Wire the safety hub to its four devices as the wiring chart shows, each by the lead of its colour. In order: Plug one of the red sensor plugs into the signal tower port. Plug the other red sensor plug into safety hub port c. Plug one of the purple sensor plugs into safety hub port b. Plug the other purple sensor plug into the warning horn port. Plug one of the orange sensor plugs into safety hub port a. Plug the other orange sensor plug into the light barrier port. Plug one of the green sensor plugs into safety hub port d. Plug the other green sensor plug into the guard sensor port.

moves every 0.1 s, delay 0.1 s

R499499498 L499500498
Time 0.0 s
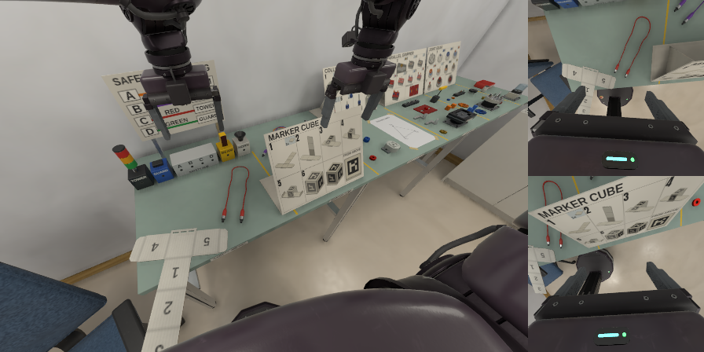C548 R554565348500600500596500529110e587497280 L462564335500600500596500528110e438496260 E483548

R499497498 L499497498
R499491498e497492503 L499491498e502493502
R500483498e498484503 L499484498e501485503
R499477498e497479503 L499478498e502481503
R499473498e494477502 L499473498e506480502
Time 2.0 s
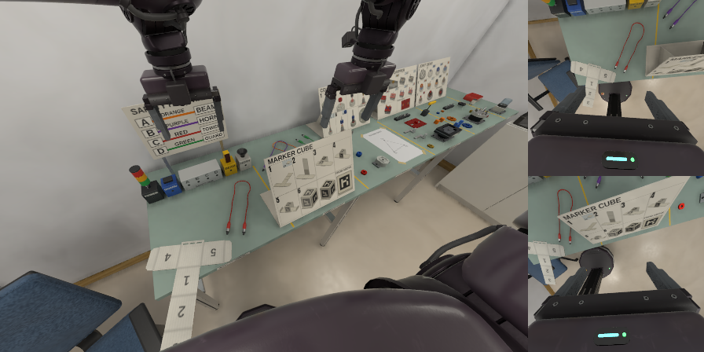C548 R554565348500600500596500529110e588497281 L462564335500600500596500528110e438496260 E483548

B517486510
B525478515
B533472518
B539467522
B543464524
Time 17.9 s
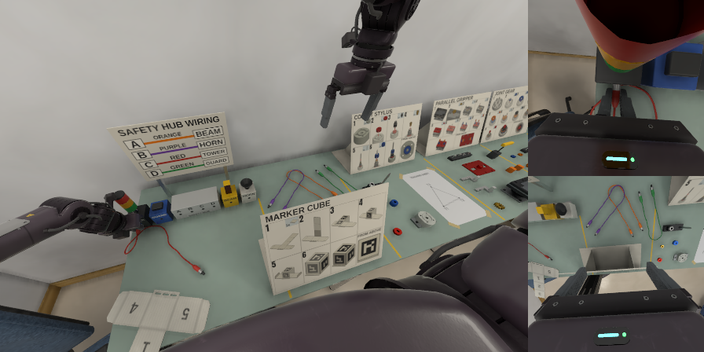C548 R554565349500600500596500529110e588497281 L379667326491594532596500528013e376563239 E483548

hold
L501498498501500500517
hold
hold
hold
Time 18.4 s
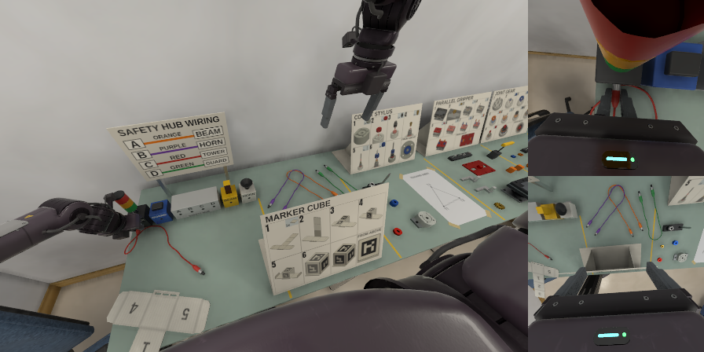C548 R554565348500600500596500529110e589497280 L379667325491594533596500528023e376563238 E483548

L501499499
hold
L501498499
L502487494
L505475490500502500508
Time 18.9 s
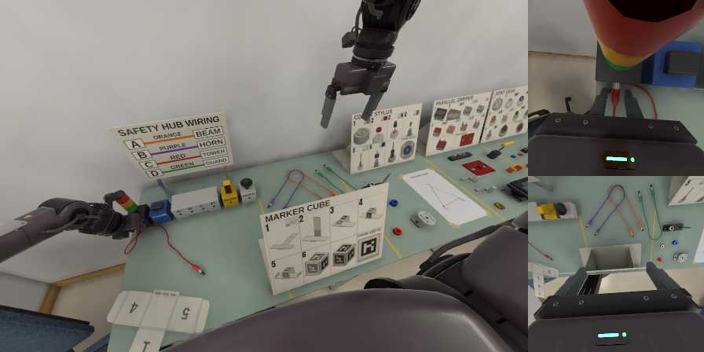C548 R554565348500600500596500529110e588497280 L379665324491594533596500528030e375563236 E483548

L514473487500511500500
L523479484500521500500
L528487485499527500500e497492489
L529492488500529500500e499494495
L529494489500530500500e499495496
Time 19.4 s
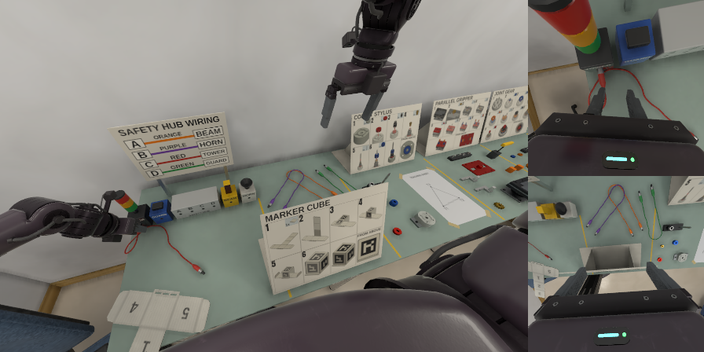C548 R554565349500600500596500529110e588497281 L391655318503594534599500489038e373558228 E483548

L528495487500530500500
L528495486500530499500
L529495486500529499500
L529497486500529500500
L528498486500530500500
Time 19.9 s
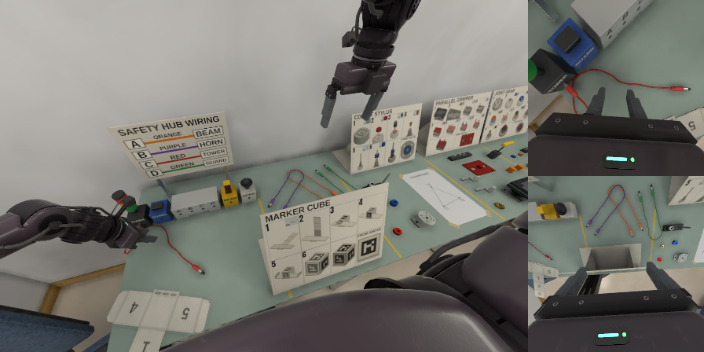C548 R554565349500600500596500529110e588497281 L406653311521594527578501437038e373557227 E483548

L528499486499530500500
L528501486500529500500e503496514
L527502485500529499500e503495516
L527502485500529499500
L526504485500530500500
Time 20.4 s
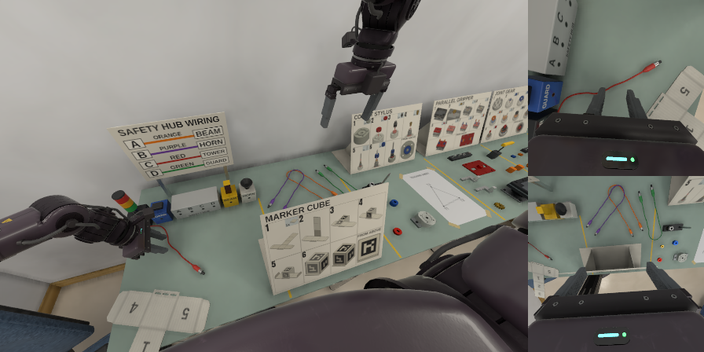C548 R554565349500600500596500529110e588497281 L420654304532594513537500407038e373555231 E483548

L526505485500530500500
L526506485500529500500
L526506485500529500500
L524506485499528500500e511498529
L523506486500527500500e512495529
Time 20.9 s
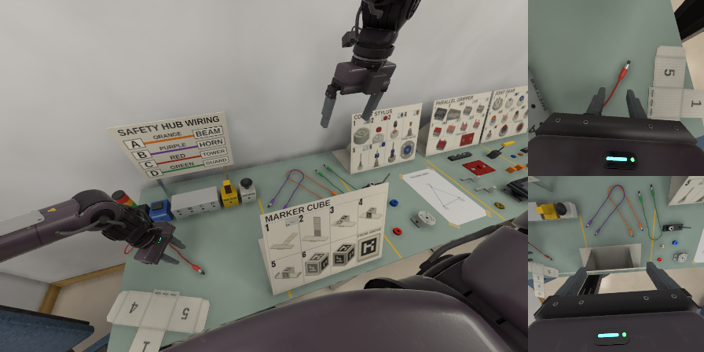C548 R554565349500600500596500529110e588497281 L435658295533594492476500403038e378555246 E483548

L519505489500522500500
L513503492500516500500
L508501494500510500500
L504500496500506500500
hold
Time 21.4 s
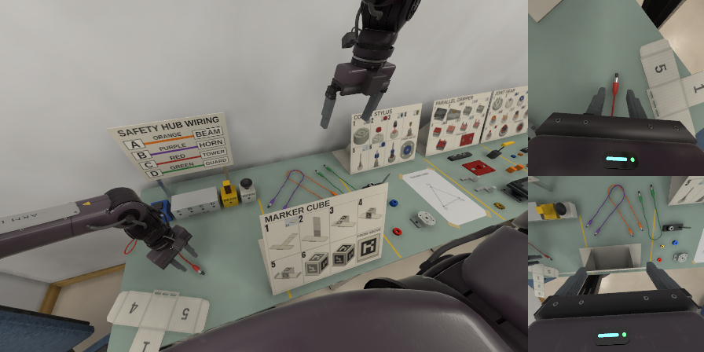C548 R554565348500600500596500529110e588497281 L442660292530594483451500413038e382554253 E483548

L500500499
hold
hold
L502512498
L503525498
L504529497
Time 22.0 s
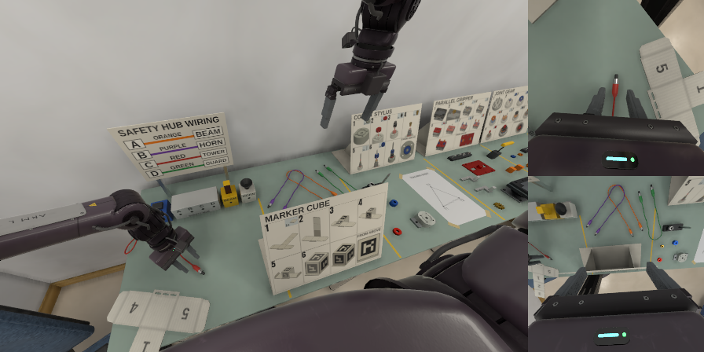C548 R554565349500600500596500529110e588497281 L442664291529594482450500414038e383555255 E483548

L504525498
L503519498
L502512497
L501506498
hold
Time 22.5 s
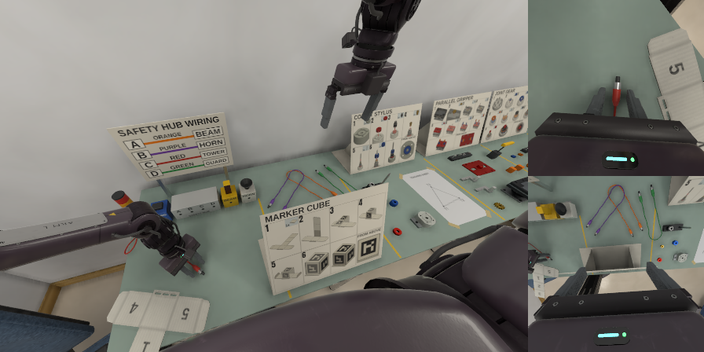C548 R554565348500600500596500529110e588497280 L444675291530594482450500414038e385562258 E483548

hold
L500499499501500500462
hold
hold
hold
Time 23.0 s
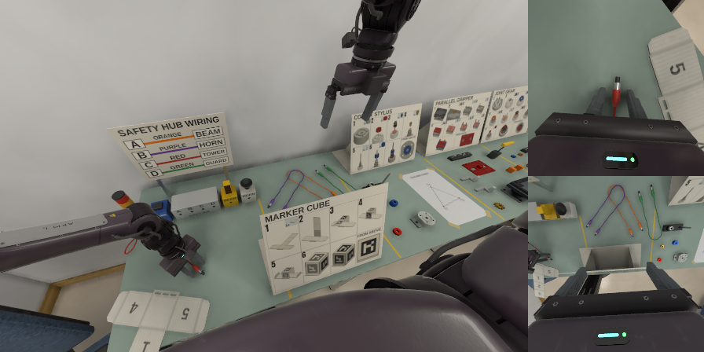C548 R554565348500600500596500529110e588497281 L444675291530594483450500414036e385563258 E483548

hold
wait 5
L499500499
hold
hold
hold
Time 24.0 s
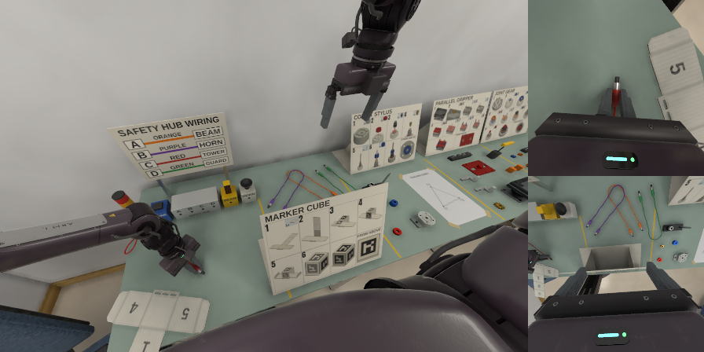C548 R554565349500600500596500529110e588497281 L444675291530594483450501414013e385563258 E483548

L499486499
L500473501500497500500e495486495
L501473507500487500500e493489491
L502480511499477500500e493495489
L501485514500472500500
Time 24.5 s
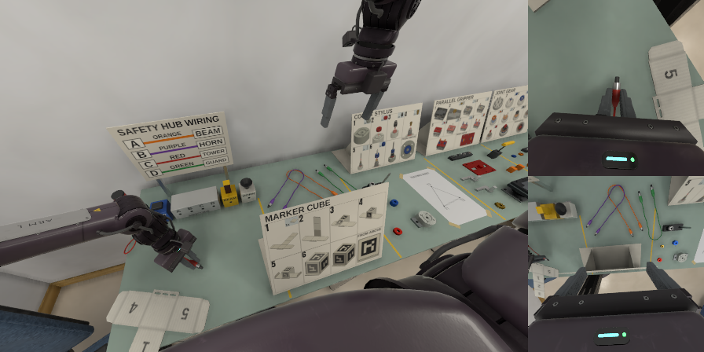C548 R554564348500600500596500529110e588497280 L444665293532594487462500407013e383558255 E483548

L501489516500471500500
L501491515500472500500
L501491515501472500500
L500491516501471500500
L500492516500471500500e499500498
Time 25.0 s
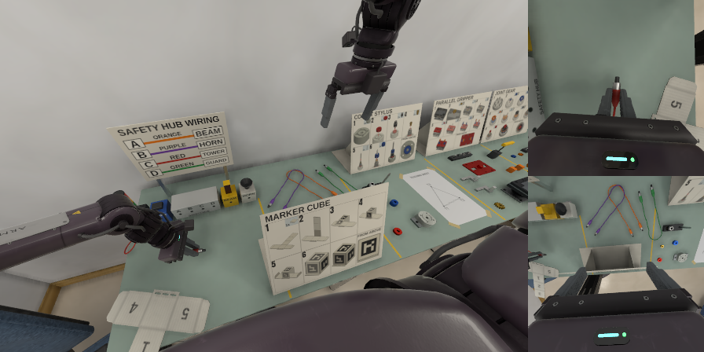C548 R554565349500600500596500529110e588497281 L444659303533594508521500402013e378560246 E483548

L500493516500472500500
L500493516500472500500
L500495515500471500500
L499497515501471500500
L499499515501472500500
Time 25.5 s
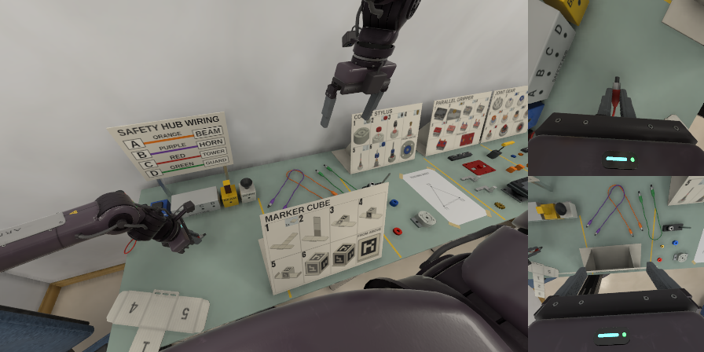C548 R554565349500600500596500529110e588497281 L444656311526594522565500424013e378560246 E483548

L499499516500472500500
L498501516500471501500e509504517
L498503515500471501500e511504519
L499504515500471500500e511506519
L498504515500471500500e515508521
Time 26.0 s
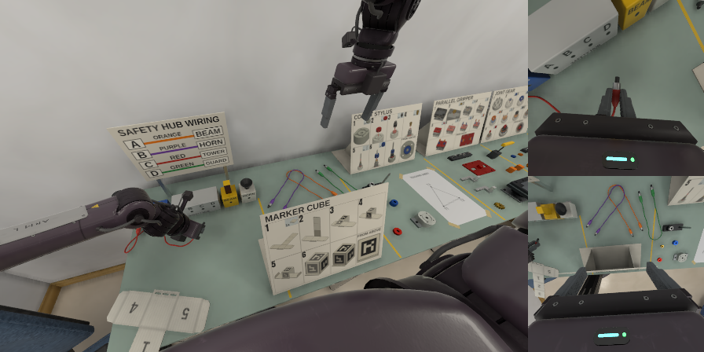C548 R554565349500600500596500529110e588497281 L443657320510594532595500469013e382563252 E483548

L498504515500472500500e515508521
L498505514501472500500e517508521
L498508514501474500500
L498510515500479500500
L496514515500487500500
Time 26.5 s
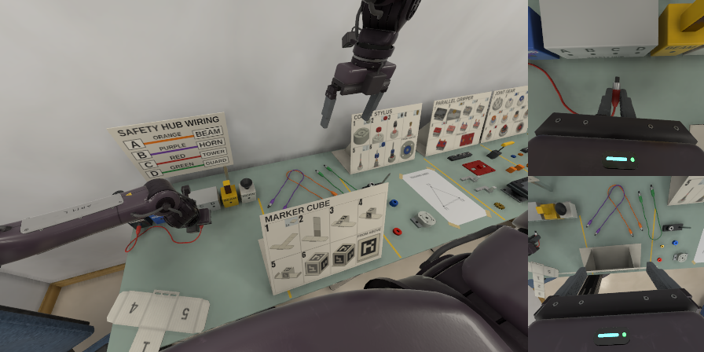C548 R554565348500600500596500529110e588497280 L442661329493594534598500520013e390568263 E483548

L496516513
L497512509
L498506504500500500500
L498502501
hold
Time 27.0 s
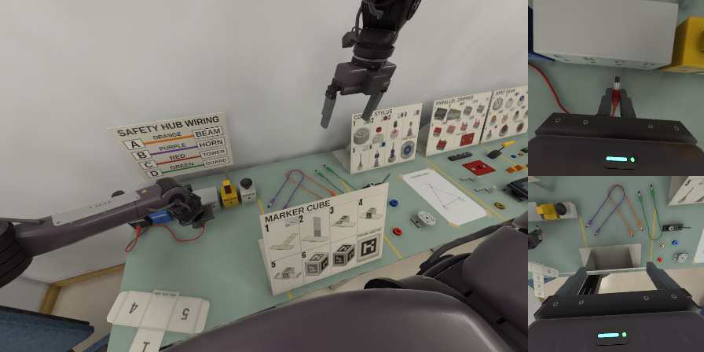C548 R554565348500600500596500529110e588497280 L440668335490594533596500528013e395572267 E483548

hold
hold
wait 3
L499498504
L498498509
L498498510
